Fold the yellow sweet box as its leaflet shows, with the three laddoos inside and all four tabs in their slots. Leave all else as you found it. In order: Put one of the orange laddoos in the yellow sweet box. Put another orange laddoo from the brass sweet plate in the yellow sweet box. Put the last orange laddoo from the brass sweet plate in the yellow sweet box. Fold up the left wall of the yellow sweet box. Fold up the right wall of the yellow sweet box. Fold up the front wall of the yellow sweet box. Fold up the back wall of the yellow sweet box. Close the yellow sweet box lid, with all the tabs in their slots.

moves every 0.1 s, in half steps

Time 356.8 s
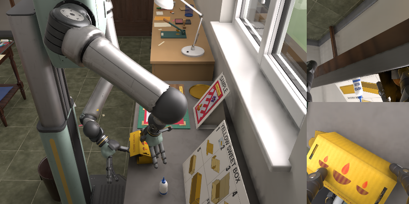C535 R494723478483592534550538422100t500441645i523602629m500559647r477602629e509607398 L469742464568561460566472569126t500577644i523397629m500426647r477397629e453656546

Lt500493503
Rt500499499
L497502503495502503500
Rt500498499 L497494503490504502500
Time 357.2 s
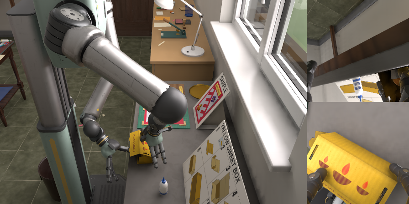C535 R494723479483592534549538422101t500441645i523602629m500559647r477602629e509607398 L469742465568561459567472569126t500576645i523397629m500426647r477397629e453656546

L491490511484508500500e503500537
Rt500499500 L482488524478518498500e501500561
L476490545477522496500e503498578
L476492560478520498500t500499501e499496585
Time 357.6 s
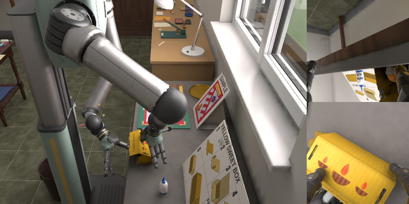C535 R494723478483592534549538422102t500439644i523602629m500559647r477602629e509607398 L466739471563552442575481564126t500570647i523397629m500426647r477397629e453656557

L477494572484516500500t500503499e491492592
Rt500501501 L477496580492514501500t500505498e483486598
L479496584497510503500e483478598
L482494587500510506500e487472599
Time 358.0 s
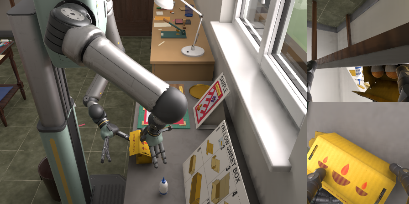C535 R494723479483592534549538422102t500439645i523602629m500559647r477602629e509607398 L461738488556551435580485558126t500574646i523397629m500426647r477397629e450653578

L489494572502506507500e492470584
L502496557e489476563
Rt500501500 L514498533500500503500e491482542
L524498518e498486527
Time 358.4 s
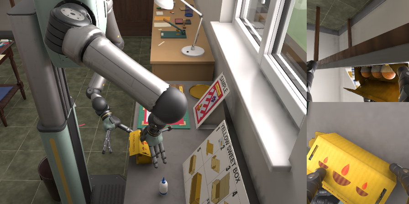C535 R494723479483592534549538422102t500439645i523602629m500559647r477602629e509607398 L462737499553553434582488556126t500575645i523397629m500426647r477397629e448648592

L526494503
Rt500502500 L521492491
L510488485
L501482483
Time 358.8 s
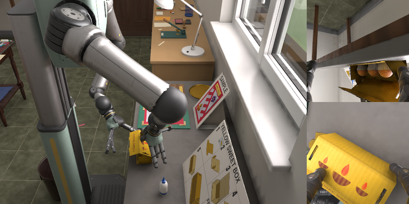C535 R494723479483592534549538422102t500439645i523602629m500559647r477602629e509607398 L466735497553554434582488556126t500575645i523397629m500426647r477397629e450647594

L500484484
L500488484
L500492487
hold
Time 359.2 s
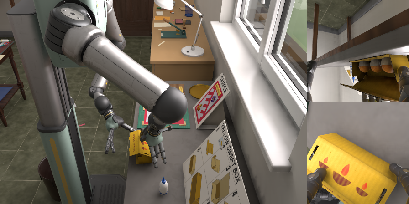C535 R494723479483592534549538422101t500440645i523602629m500559647r477602629e509607398 L466733494553554434582488556126t500575645i523397629m500426647r477397629e450647593

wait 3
Lt500501500
L497498497t500501499
hold
hold
